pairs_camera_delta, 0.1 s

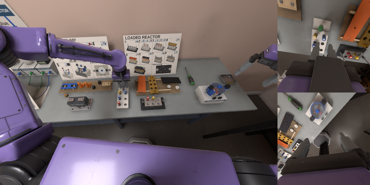R 483 -65 402, 0 52 85, 82 49 -30, 94. L -96 -44 604, -1 52 86, 100 -5 4, 28. Base. Head 5 59. Camera 621, 0 -52 -85

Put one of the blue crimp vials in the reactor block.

R: position x=+0 y=+0 z=+0 | L: position x=+0 y=+5 z=+9 | base forward=+0 left=+0 turn_left=+0.0
